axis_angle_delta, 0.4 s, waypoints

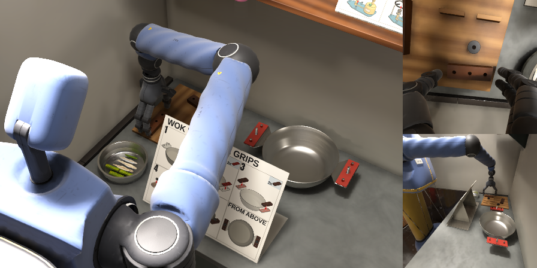R 807 217 52, 0 0 -100, -100 8 0, 121, tips 0 -73 177, 15 71 178, -15 71 178. Base. Camera -450 -597 1549, 61 31 -73, 44 -90 -1

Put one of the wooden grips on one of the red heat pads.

position: 0.1 -0.1 -1.8; rotation: 0.03 -0.78 -0.62 0.1; gripper: 12.2; thumb: 0.0 0.0 0.0; index: 0.0 0.1 0.0; middle: 0.0 0.0 0.0
base: 0.0 0.0 0.0
